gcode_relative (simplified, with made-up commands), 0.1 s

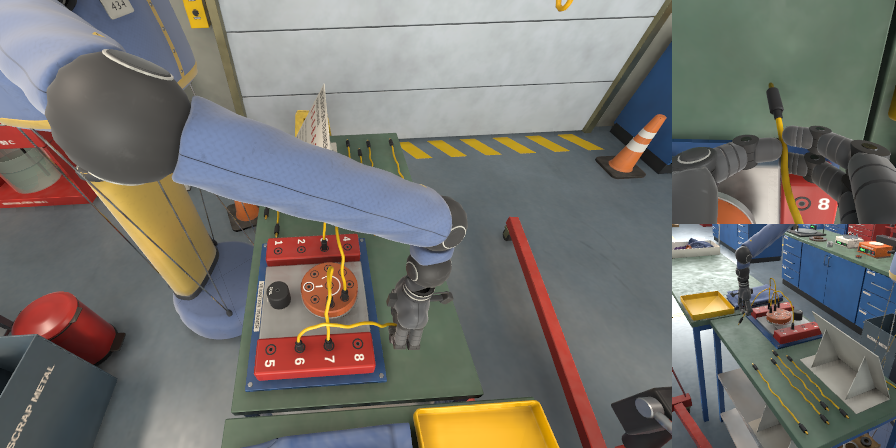R 872 -454 72, -7 -2 -100, 20 -98 1, 0, tips 0 -13 159, 15 8 161, -15 6 160. Base. Camera 793 -788 808, -13 65 -75, 98 18 -1

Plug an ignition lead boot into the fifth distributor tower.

G91 G1 X-5.8 Y11.9 Z-2.4 A0.1 B-0.2 C2.4 S0.0
